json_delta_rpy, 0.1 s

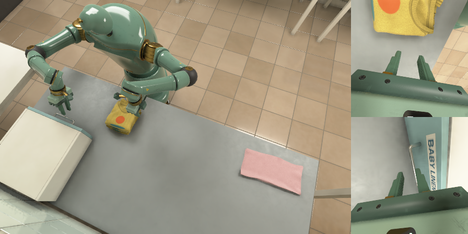R 660 -52 106, 40 3 -91, 91 0 40, 28. L 521 326 134, -1 -1 -100, -100 1 1, 40. Base. Camera 838 676 1060, -35 -17 -92, -39 92 -2

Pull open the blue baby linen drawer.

{"right": {"position": {"x": 0.7, "y": -0.6, "z": -0.3}, "rotation": {"roll": -0.3, "pitch": -0.6, "yaw": 0.0}}}
